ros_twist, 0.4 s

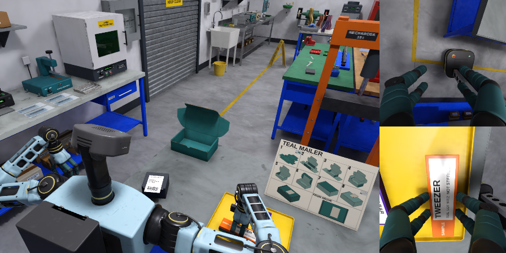R 354 -407 43, 0 -1 -100, -99 15 0, 44, tips 19 -30 131, 19 30 131, -19 30 131, -19 -30 131. L 258 410 150, 1 -17 -98, 4 -98 17, 59, tips 19 38 131, 19 -37 131, -19 -38 131, -19 38 131. Base. Camera -357 -436 950, 80 30 -51, 37 -93 2

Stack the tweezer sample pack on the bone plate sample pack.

right_twist: {linear: {x: -0.001, y: 0.000, z: 0.001}, angular: {x: 0.00, y: 0.00, z: 0.01}}
right_gripper: {position: 0.050}
right_thumb: {thumb_x: 0.000, thumb_y: -0.030, thumb_z: 0.004}
right_index: {index_x: 0.000, index_y: 0.044, index_z: 0.008}
right_middle: {middle_x: 0.000, middle_y: 0.045, middle_z: 0.008}
right_ring: {ring_x: 0.000, ring_y: -0.043, ring_z: 0.007}
left_twist: {linear: {x: 0.000, y: 0.000, z: 0.000}, angular: {x: 0.00, y: 0.00, z: 0.00}}
left_gripper: {position: 0.059}
left_thumb: {thumb_x: 0.000, thumb_y: 0.000, thumb_z: 0.000}
left_index: {index_x: 0.000, index_y: 0.000, index_z: 0.000}
left_middle: {middle_x: 0.000, middle_y: 0.000, middle_z: 0.000}
left_ring: {ring_x: 0.000, ring_y: 0.000, ring_z: 0.000}
cmd_vel: {linear: {x: 0.000, y: 0.000}, angular: {z: 0.000}}
